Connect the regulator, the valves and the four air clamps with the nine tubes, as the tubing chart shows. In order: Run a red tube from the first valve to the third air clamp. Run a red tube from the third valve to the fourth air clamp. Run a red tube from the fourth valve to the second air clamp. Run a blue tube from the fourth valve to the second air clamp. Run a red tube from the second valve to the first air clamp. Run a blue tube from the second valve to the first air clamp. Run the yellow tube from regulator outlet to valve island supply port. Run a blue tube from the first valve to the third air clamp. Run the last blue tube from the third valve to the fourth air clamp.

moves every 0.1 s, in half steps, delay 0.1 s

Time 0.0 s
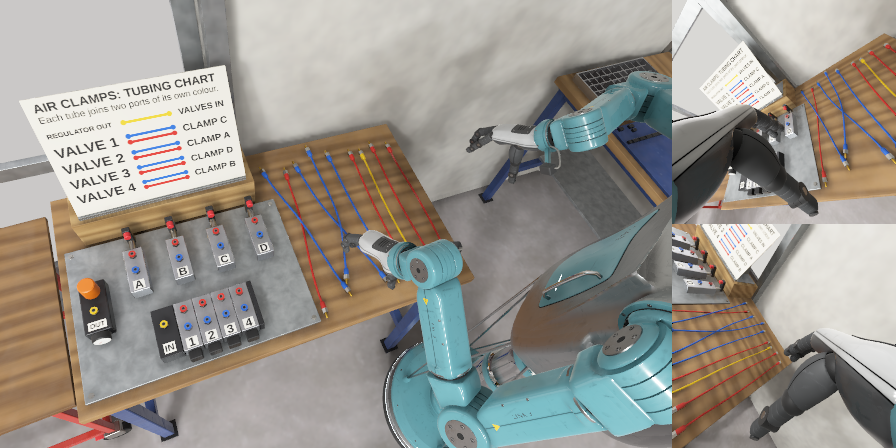C559 R616692412500600500430500571096t515488623i521606624m504606625e692656437 L546707350500600500570500429096t515512623i521394624m504394625e585696276

hold
Le482490486
Le457474466
Le439460457
Le437452456
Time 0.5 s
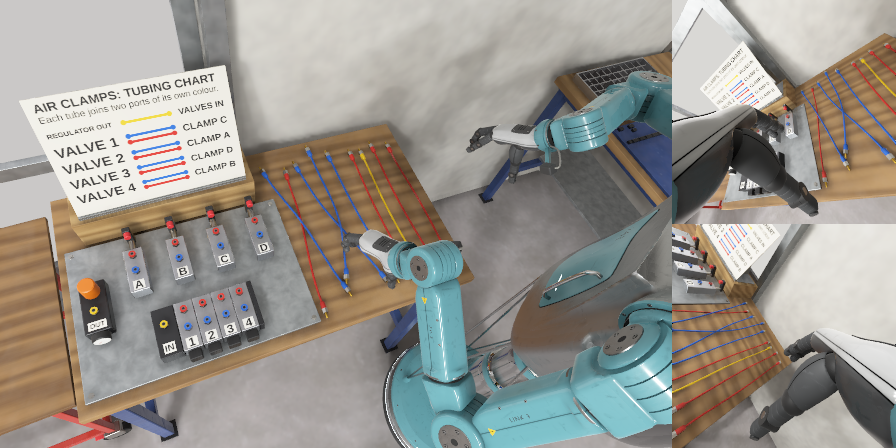C559 R616692412500600500430500571096t515488623i521606624m504606625e692656437 L546707351500600500570500429096t515512623i521394624m504394625e577692270

Le439446462
Le440444467
L500500500e442442472
Le447440477
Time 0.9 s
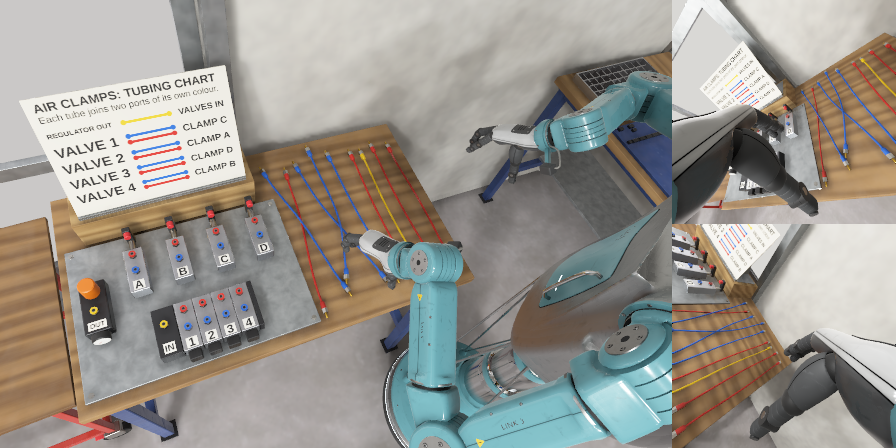C559 R616692412500600500430500571096t515488623i521606624m504606625e692656437 L546707351500600500570500429096t515512623i521394624m504394625e565680263

Le457444482
hold
hold
hold
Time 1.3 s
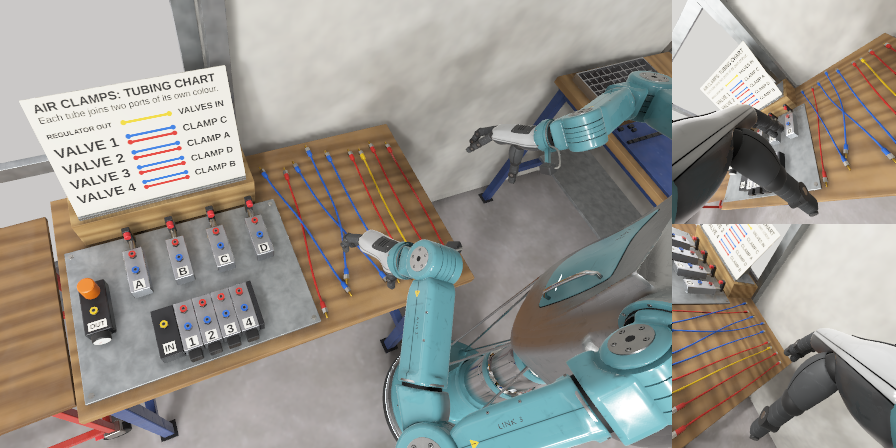C559 R616692412500600500430500571096t515488623i521606624m504606625e692656437 L546707351500600500570500429096t515512623i521394624m504394625e559673261

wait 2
Li499500500m500513500
Li496500500m500539491
Li495500500m501557468
Li495500500m502548453
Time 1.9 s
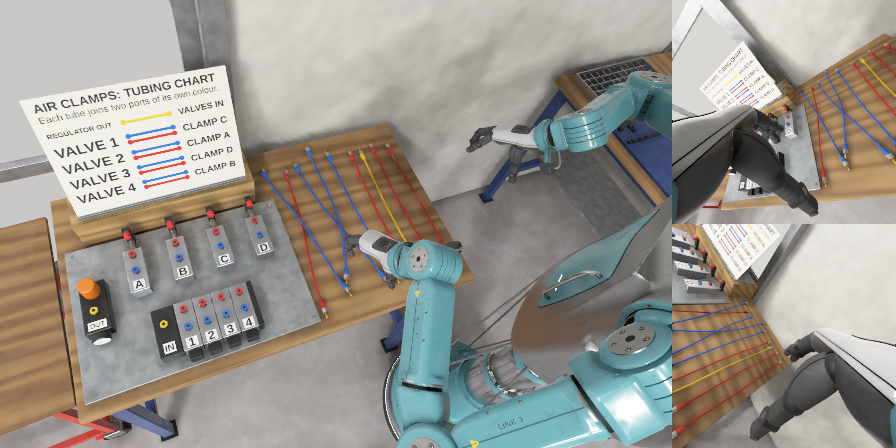C559 R616692412500600500430500571096t515488623i521606624m504606625e692656437 L546707351500600500570500429079t515512623i517394624m505442607e559673261

Lm502525458
Lm501507477
hold
hold
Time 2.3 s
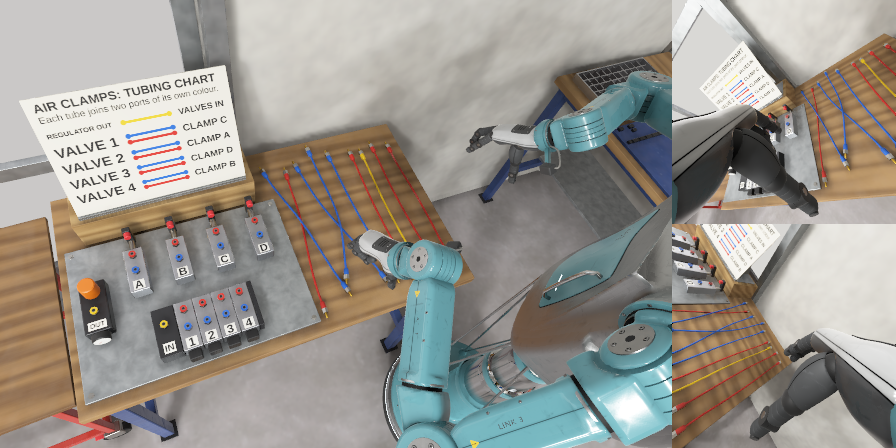C559 R616692412500600500430500571096t515488623i521606624m504606625e692656437 L546707351500600500570500429072t515512623i515395624m506456575e559673261

hold
Ri498500500m500487500
Ri496500500m500461491
Ri495500500m501443468
Ri496500500m502452453
Rm502475458
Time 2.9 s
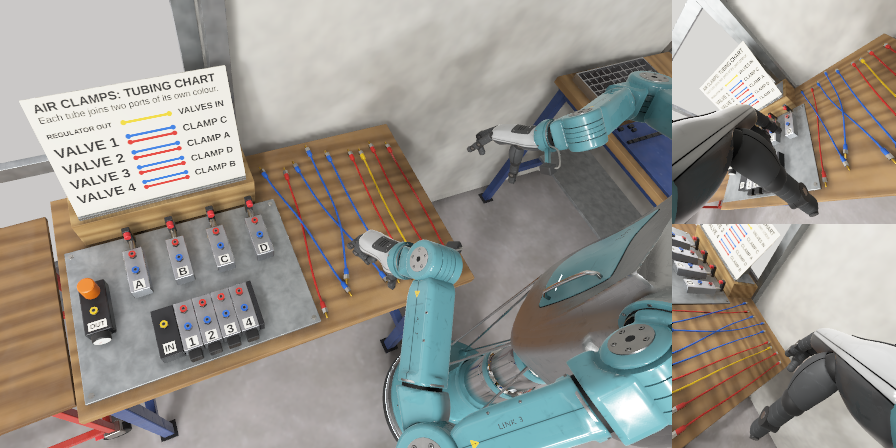C559 R616692412500600500430500571079t515488623i517605624m505558607e692656437 L546707351500600500570500429072t515512623i515395624m506456575e559673261

Rm501493477
hold
hold
R489496521505490498500t500504501i500491501 L520492513498516495500t500496501i500510501
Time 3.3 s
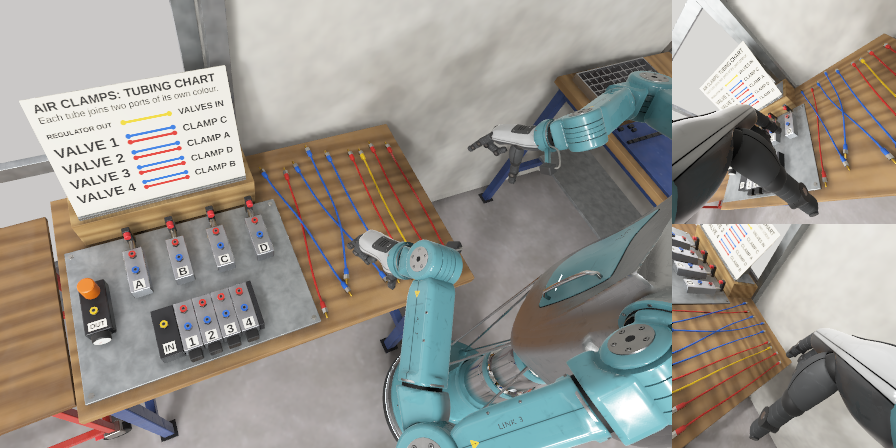C559 R616692412500600500430500571072t515488623i516605624m506544575e692656437 L546707351500600500570500429072t515512623i515395624m506456575e559673261

R479492541510480498500t500510501i500485501 L543484526498530490500t500490501i500515501
R475490552510474498500t500511501i500484497 L551480536497538487500t500489501i500516497
R475490552511474497500t500512500i500487490 L552482534497538487500t500488500i500514489
R473490552513474497500t500511495i500487483 L551482533497538487500t500489495i501513483
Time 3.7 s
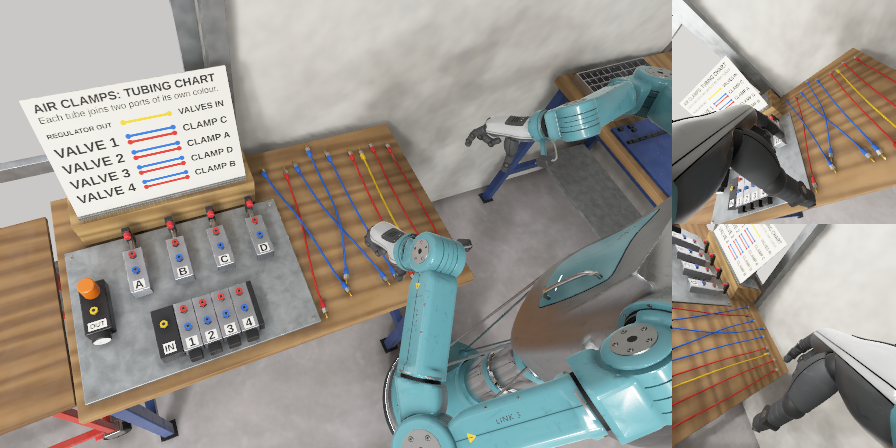C559 R612691420501600506420497560053t515498624i516589623m506544575e695652439 L555704356507600498553494416053t515502624i515412623m506456575e557673267

R474490550512474499500t500512488i501489486 L551480533497538487500t500488488i501510486
R476492551512476499500t501512483i501490492 L551480533497538487500t500488483i501510492
R475490552510476498500t500510486i501490498 L552482534497536487500t500490486i501510498
R475492552511474497500t501511492i501495500 L552480534497536487500t501489492i501510500
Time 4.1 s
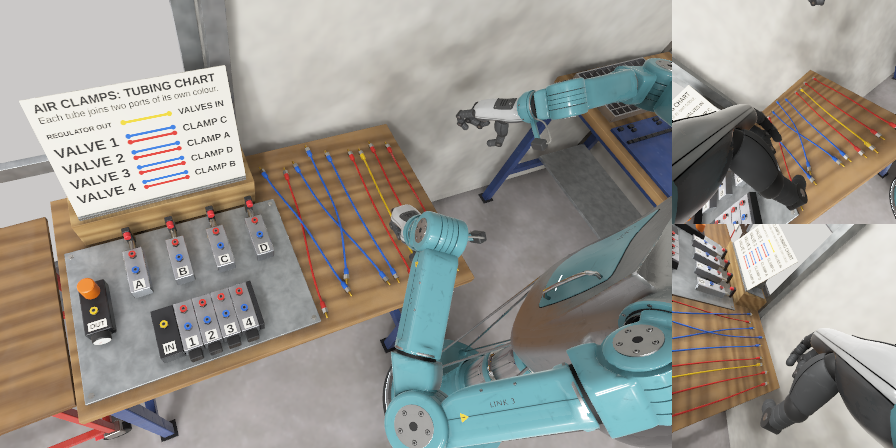C559 R606689431501599515410494544031t516513611i517574608m506544575e696649440 L566699363514599493528489405031t516487611i516426607m506456575e555673276

R474490550513474497500t501511497i501495500 L551480533498538486500t501489497i500505500
R474490550512476499500t501511499i500496500 L551482533498538486500t501489499i500503500
R476492551512476499500t500502499i501495498m500500499e497480505 L552482534497538487500t500500499i500502499m500500499
R476492551512474499500t500496500i500498500 L552480534497538487500t500496498i501508496m500500497
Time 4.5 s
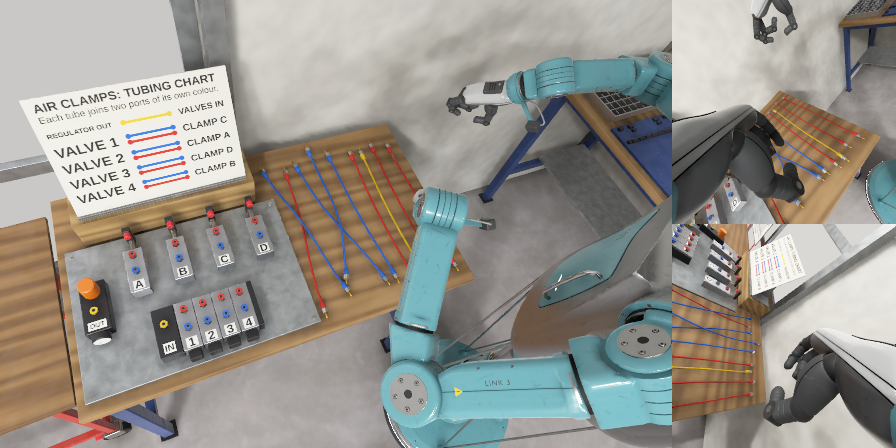C559 R600687444499597524403493524014t517526606i517567608m506544575e696645441 L579695370521597485495486401014t517474606i517433608m506457574e555673288

R476492551511474497500t500499500i500499500 L551480536497536487500t500502500i500501500m500499500
R474490550511474497500t500502500 L551482536497536487500t501498500m500500501
R476490551512476499500t500504500 L551482533497538487500t501498501i500498502
R476492551512476499500t500503500i500498500 L552482534497538487500t501494498i501506498m500500499
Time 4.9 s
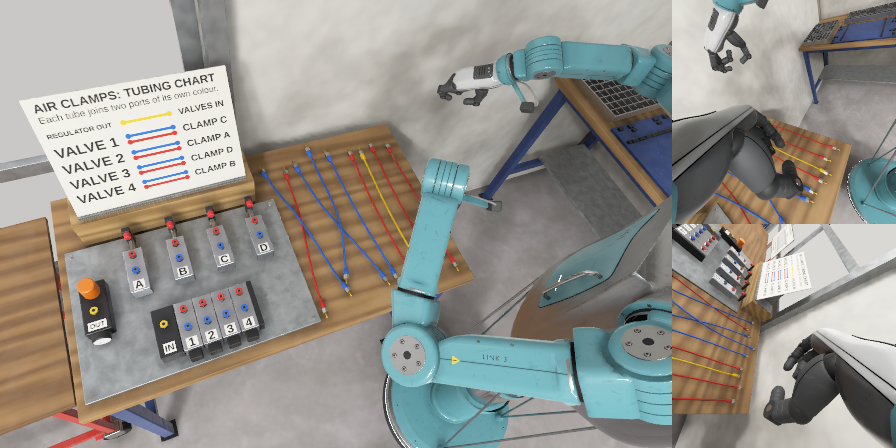C559 R595685455496595532400494505014t517525606i517566608m506544574e693642441 L590691377524594477467485407013t517474606i518435607m506457574e557672302

R476492551513474497500t501507498i502492497m500500498 L552480534497536487500t500499500i500499500m500500501
R476492551513474497500t500501500i500499500m500500501 L552482534497536487500t500499501m500500501
R476492551513474497500t500503499i500498499m500500501 L552482534497538487500m500500501
R475490552513474497500t500499501i499504501 L554480535497538487500t500500501e519466568
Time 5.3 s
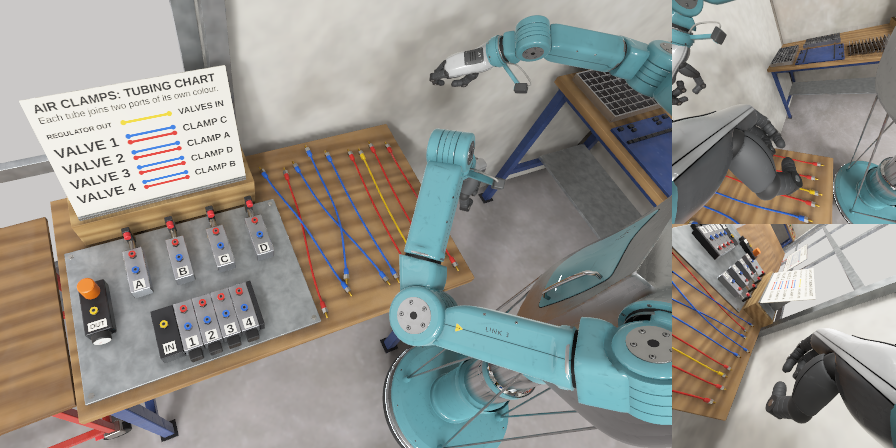C559 R590683465492592538401496488009t517529606i518562607m506543573e688641441 L599687383525592469445487418011t517472606i518435607m506457575e562669317

R476490551513474497500i499503501 L554480535497536487500e520460566
R476492551513476497500 L552482534497536487500e527460566
R476490551512476499500 L552482534497536487500e533458567
R475490552513474497500 L554482535497536487500e542458567
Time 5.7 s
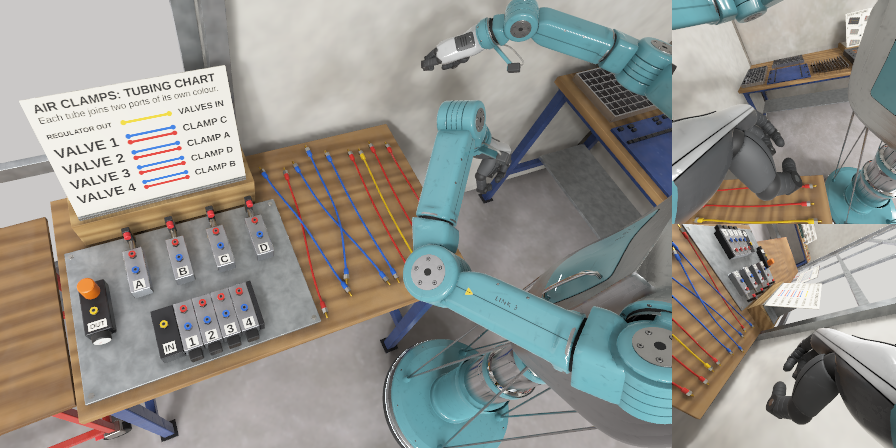C559 R585681476486589543405500470011t517529606i517566608m506543574e679639439 L611683390524588460423492436011t517471607i518434607m506456575e567660331

R479492550511476497500 L552484531499534488500e547462562
R486496531508484497500 L531490518499522493500e532474539
L511496505
hold
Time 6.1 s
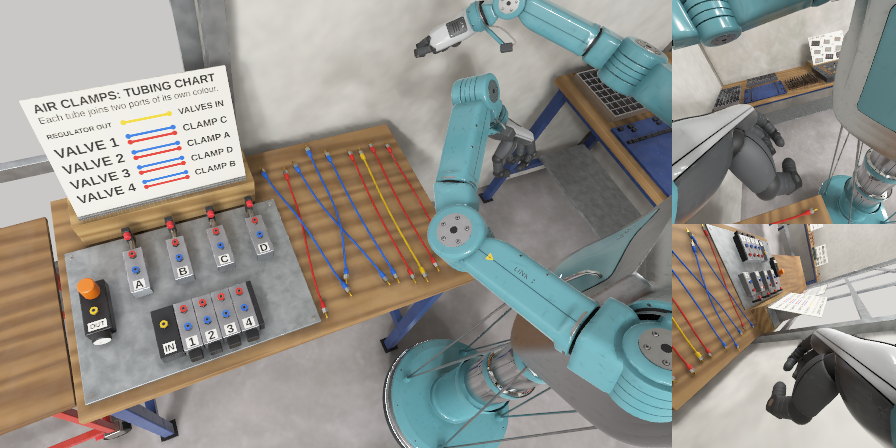C559 R581680484481587546410503457011t517529606i517566608m506543574e669637435 L619680395521586454412496453011t517471607i518434607m506456575e574654340

hold
hold
L499500502
hold
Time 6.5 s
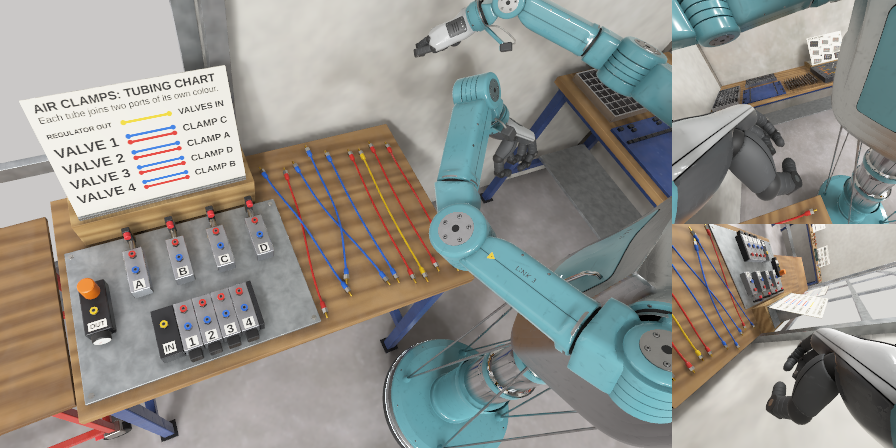C559 R581680484481587546410504457011t517529606i517566608m506543574e669637435 L619680395521587454412496453011t517471607i518434607m506456575e574654340

hold
hold
R499502502 L500502500
R499508502e500514500 L500508500e502510501
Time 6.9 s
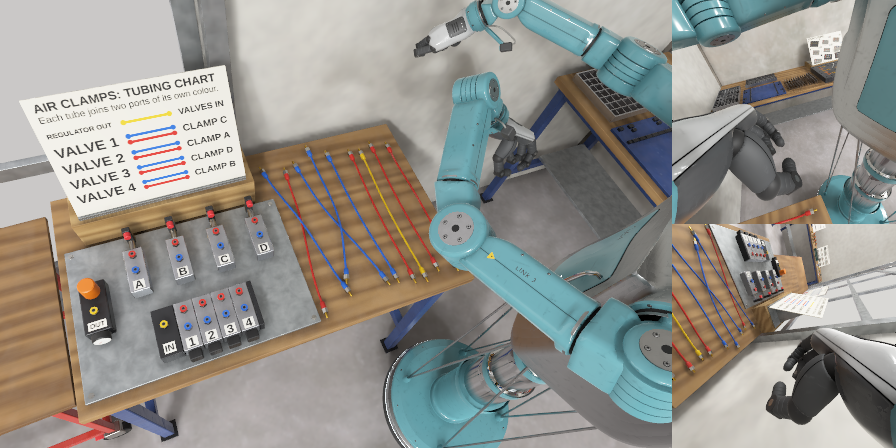C559 R581680484481587547410504457011t517529606i517566608m506543574e669637435 L619680395521587455412497453011t517471607i518434607m506456575e574654340

R500516500e500526500 L500516500e505524503
R500526500e500536500 L500524500e507534504
R500530500e500542500 L499530502e505538503
R500540500e500550500 L499538502e504546502
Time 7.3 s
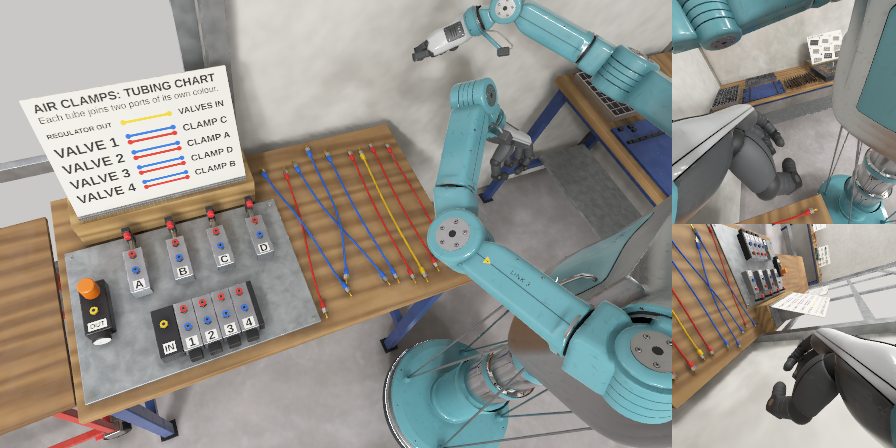C559 R581685484481587546410504457011t517529606i517566608m506543574e669644435 L619685395521587455412497453011t517471607i518434607m506456575e575661340

R500546500e499554502 L500546500e504552502
R500552500e500558500 L500552500e504556500
R500550500e499554502 L500550500e502552501
R499544502e501550503 L500544500e501548503
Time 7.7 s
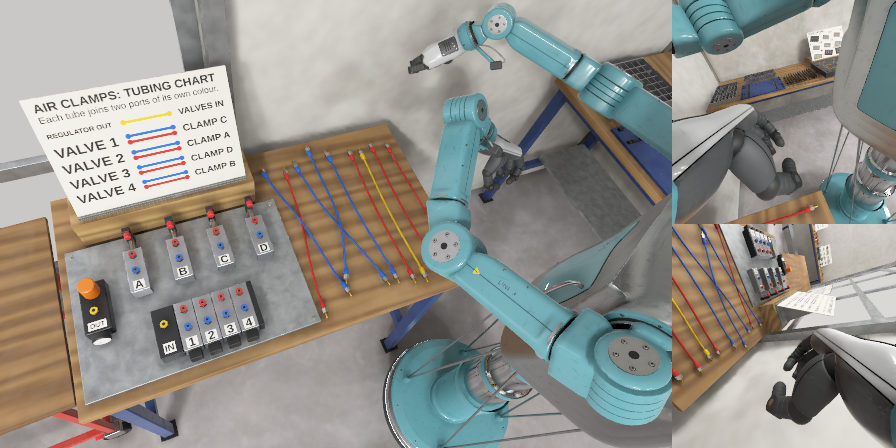C559 R581695484481587546410504457011t517529606i517566608m506543574e669656435 L619696395521586454412497453011t517471607i518434607m506456575e576672340

R500542500e501550503 L500542500e499548502
R500540500e503548504 L500540500e499546502
R500538500e502546505 L500538500e498544504
R500540500e502548505 L500540500e498546504
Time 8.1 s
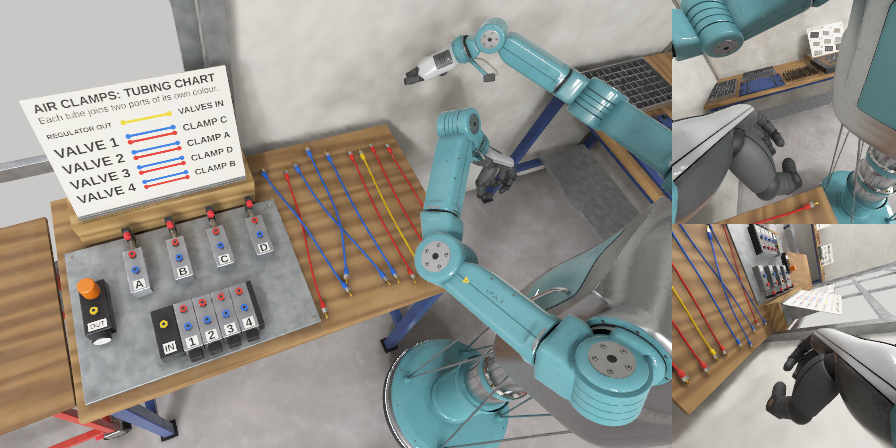C559 R581705484481587546410504457011t517529606i517566608m506543574e669666436 L619705395521587455412496453011t517471607i518434607m506456575e576682341

R500544500e502550505 L500542500e499550502
R499544502e502550505 L500542500e498550504
R500544500e502552505 L500544500e498550504
R500542500e502550505 L500542500e498548504
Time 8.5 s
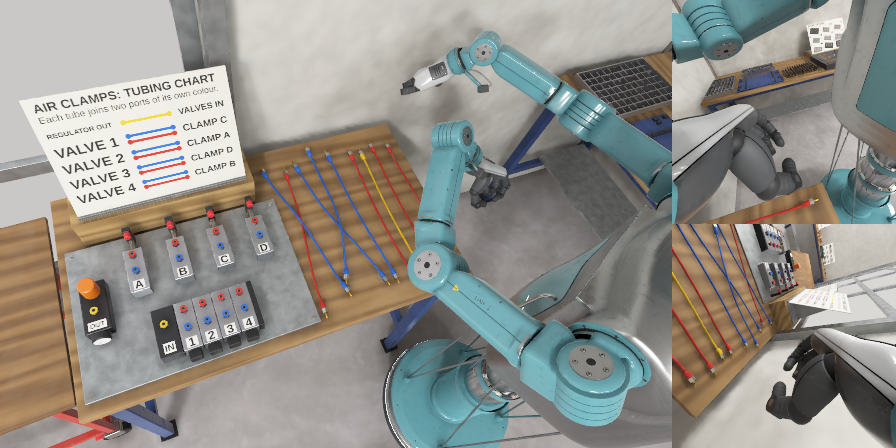C559 R581715484481587547410504457011t517529606i517566608m506543574e670677437 L619715395521587454412496453011t517471607i518434607m506456575e575692341

R500540500e502548505 L500540500e498546504
R500540500e502548505 L500538500e496546503
R500542500e501548507 L500540500e495546504
R500540500e501548507 L500540500e495546504
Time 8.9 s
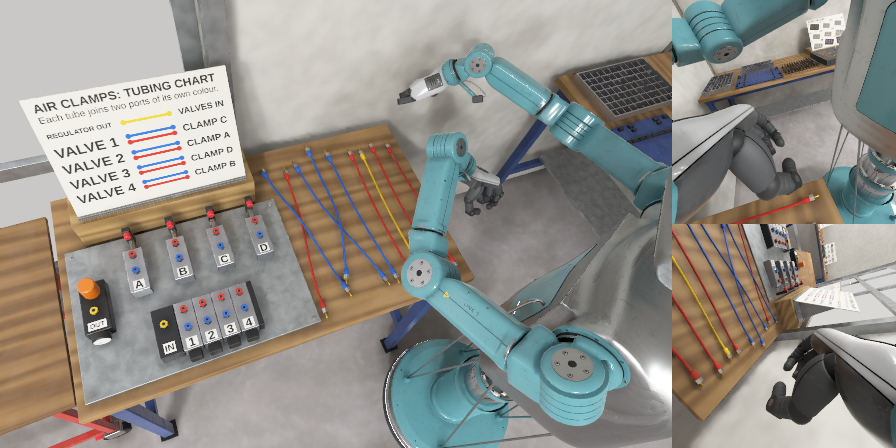C559 R581723484481587546410504457011t517529606i517566608m506543574e670687438 L619723395521587454412496453011t517471607i518434607m506456575e575702342

R500540500e503548508 L500540500e495546504
R500538500e503548508 L500538500e495548504
R500542500498500499500e501550507 L500542500e495550504
R500544500e501552507 L499544502e495552504
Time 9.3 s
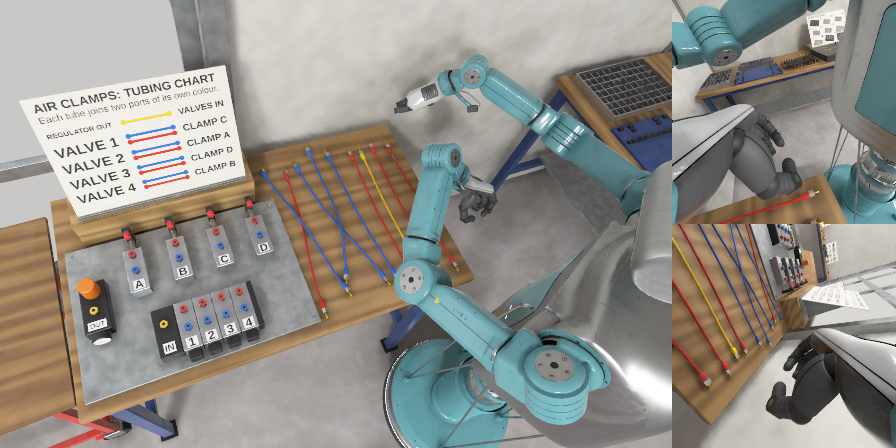C559 R581732484482587546410504457011t517529606i517566608m506543574e671698440 L619732395521587455412496453011t517471607i518434607m506456575e574713343

R499546502e503554508 L499546502e495552504
R500544500e503554508 L500544500e495552504
R500542500e504552509 L500542500e495550504
R500540500e504550509 L500540500e495550504
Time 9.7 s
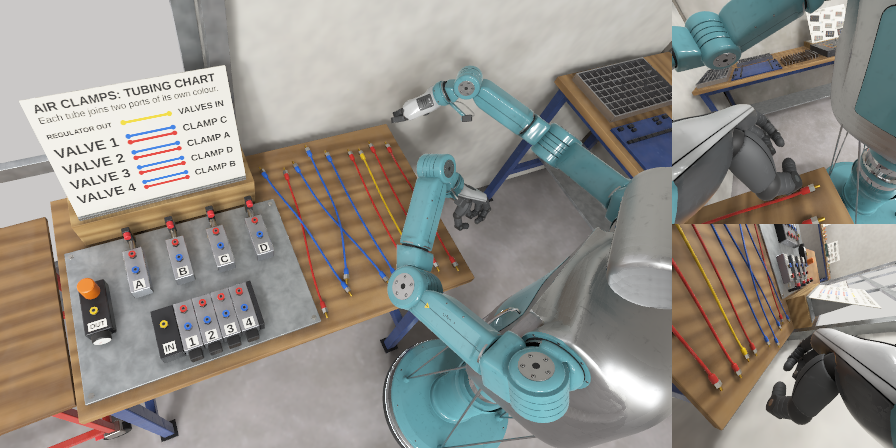C559 R581741484482587546410504457011t517529606i517566608m506543574e671709442 L619741395521587454412496453011t517471607i518434607m506456575e573724344

R500542500e503552508 L500540500e495550504
R500542500e503552508 L500542500e495550504
R500540500e503552508 L500542500e493550505
R500542500e502552510 L500542500e493550505
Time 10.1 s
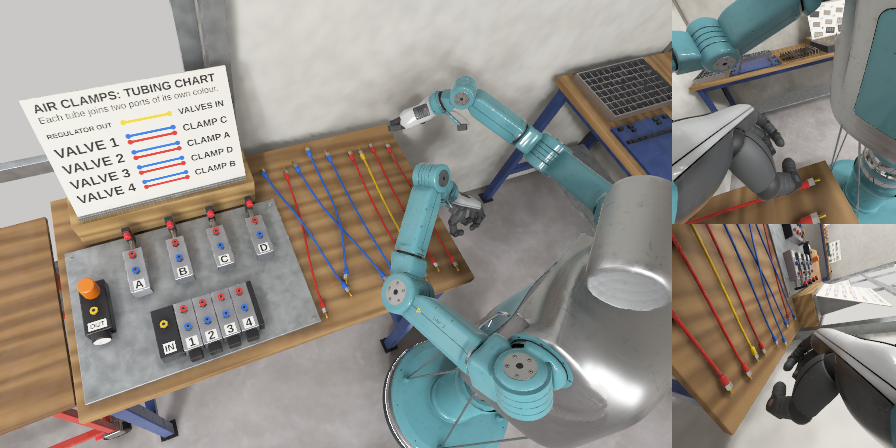C559 R581750484482587546410504457011t517529606i517566608m506543574e672720444 L619750395521587455412497453011t517471607i518434607m506456575e571734344

R500542500e502552510 L500540500e493550505
R500538500e502552510 L500538500e495550506
R500530500e502550510 L501532498e494548508
R500524500502500501500e502542510 L501526498e494540508
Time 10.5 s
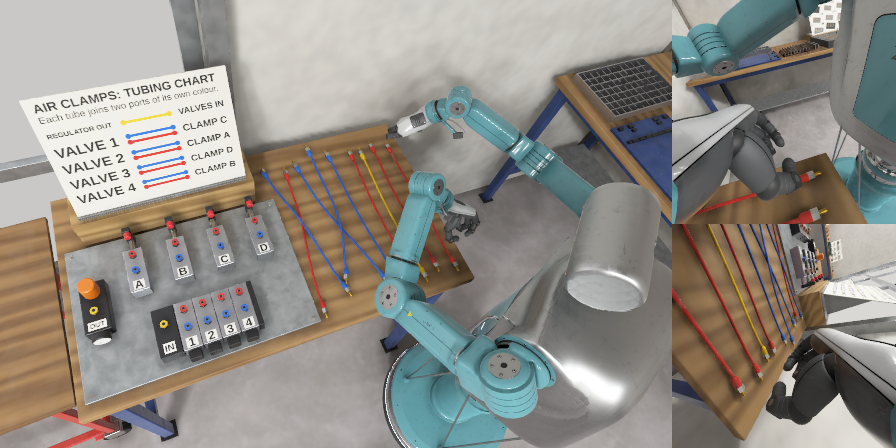C559 R581757484482587546410504457011t517529606i517566608m506543574e672731446 L619757395521587455412496453011t517471607i518434607m506456575e570745346

R500514500e501530507 L500516500e495526506
R500506500e499516502 L500508500
hold
R501502498 L501502498
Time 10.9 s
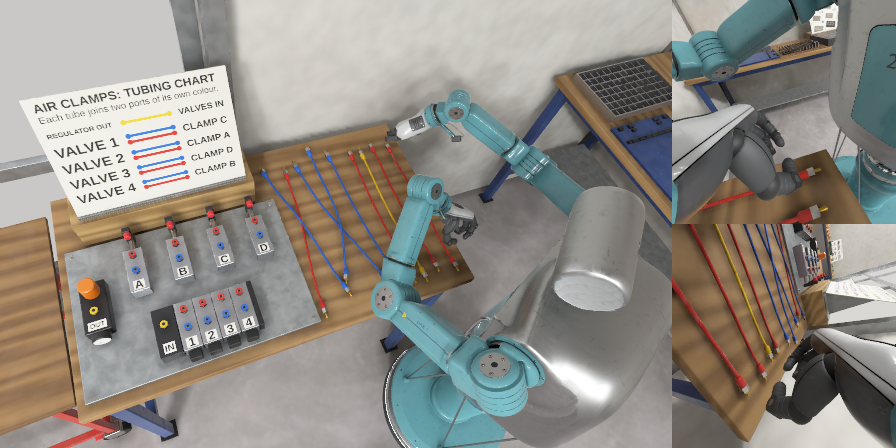C559 R581758484481586547410504457011t517529606i517566608m506543574e672735447 L619759395521587455412497453011t517471607i518434607m506456575e569748347

hold
hold
hold
R498526499 L500526500e488500492
R498550499 L499550502e476498485
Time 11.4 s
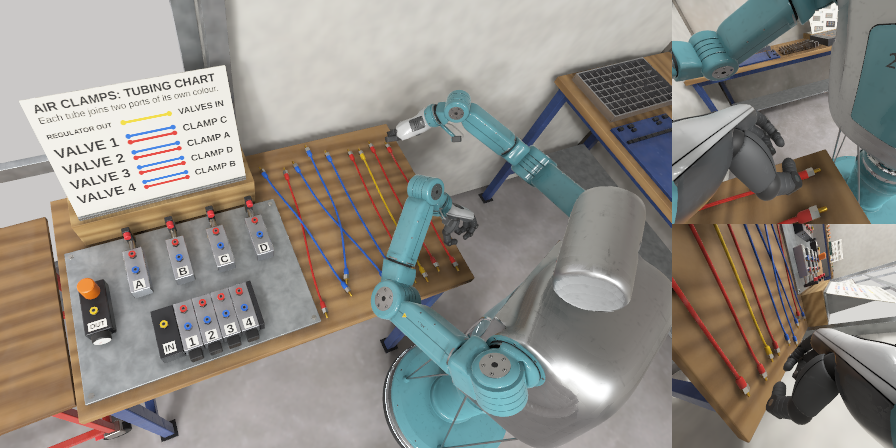C559 R581759484481586547410504457011t517529606i517566608m506543574e672736446 L619759395521587455412497453011t517471607i518434607m506456575e568748346

R498562499 L499560502e472496484
R498556499 L499556502e476494485
R500534500 L500536500e487496491
R500514500499500502500
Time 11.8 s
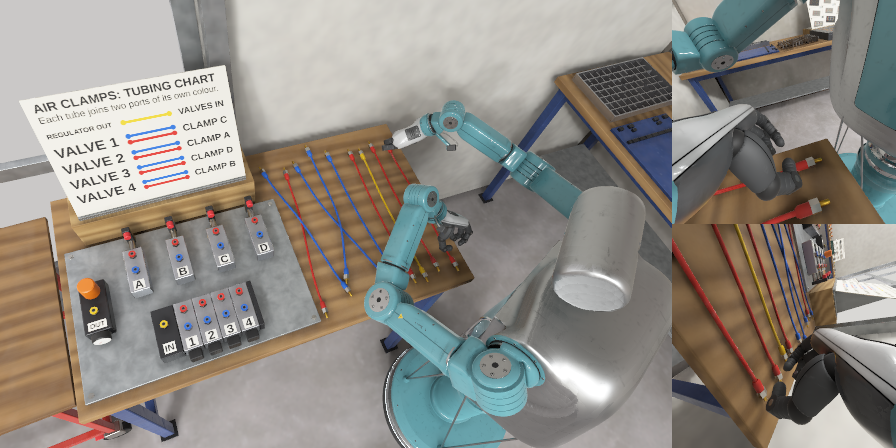C559 R581771484481586547410504457011t517529606i517566608m506543574e673740444 L619771395521586454412496453011t517471607i518434607m506456575e564747343

hold
hold
hold
R500510509500504500500 L503512490500506500500
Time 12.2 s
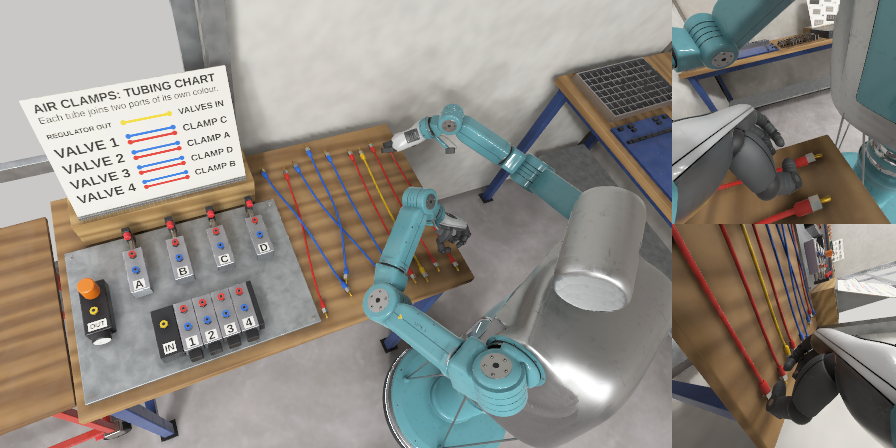C559 R581771484481587546410503457011t517529606i517566608m506543574e673741444 L619772395521587454412496453011t517471607i518434607m506456575e564747343

R502522517501506498500 L508524480500510500500
R502530521501506498500 L509528473500512500500
R502526521500506500500 L508526475500512500500
R502516514 L506518485500508500500
